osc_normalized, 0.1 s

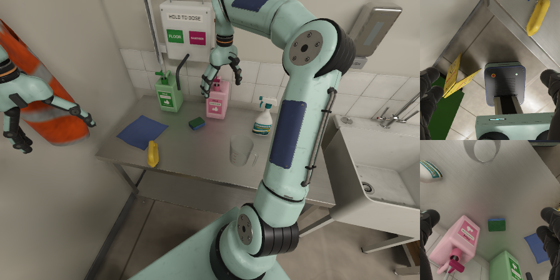R 573 -445 399, 2 -2 -100, 6 100 -2, 145, tips 0 -85 177, 15 83 179, -15 83 179. L 573 150 445, 0 0 -100, 0 -100 0, 145, tips 0 85 177, 15 -83 178, -15 -83 178. Camera 36 -42 817, 55 -35 -76, -54 -84 0

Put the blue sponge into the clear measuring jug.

[0.065, 0.036, -0.099, -0.049, -0.056, -0.103, -0.69, 0.000, 0.013, 0.000, 0.000, -0.023, 0.000, 0.000, -0.023, 0.000, 0.000, 0.000, 0.000, 0.000, 0.000, 0.000, -0.69, 0.000, -0.007, 0.000, 0.000, 0.022, 0.000, 0.000, 0.022, 0.000]
